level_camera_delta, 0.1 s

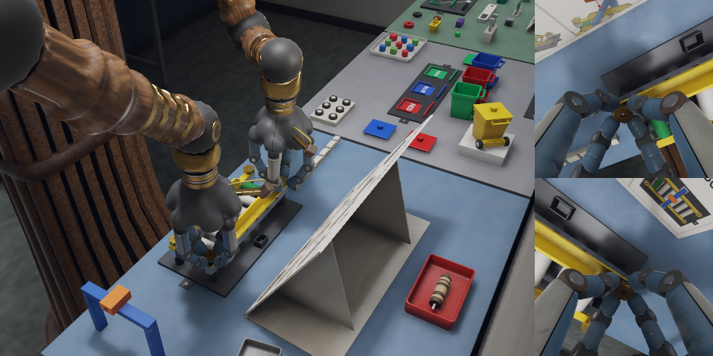R -126 744 689, 0 100 0, -65 0 -76, 22, tips 0 -21 180, 21 0 180, 0 20 180, -21 0 180. L 10 744 905, -1 100 0, -27 0 -96, 22, tips 0 20 180, 21 0 180, 0 -22 180, -20 0 180. Base. Camera 827, -2 63 77, 100 3 0

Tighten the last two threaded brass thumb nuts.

R500501500500517500484t500506496i491500495m500491495r508500496 L500501500500517500484t500495497i492500495m500509495r510500494
